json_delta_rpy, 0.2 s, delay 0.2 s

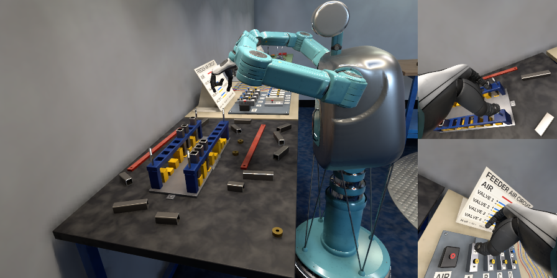R 557 -389 222, 0 0 -100, 90 -43 0, 28, tips 15 17 124, 15 76 125, 7 44 74. L 552 43 239, 9 -16 -98, -94 -34 -3, 28, tips 15 -17 125, 15 -77 126, 6 -44 74. Base. Camera 243 1163 502, 30 -87 -39, -95 -29 -8

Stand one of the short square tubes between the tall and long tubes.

{"left": {"position": {"x": -22.3, "y": -12.1, "z": -37.8}, "rotation": {"roll": -6.8, "pitch": -3.0, "yaw": 4.3}}}
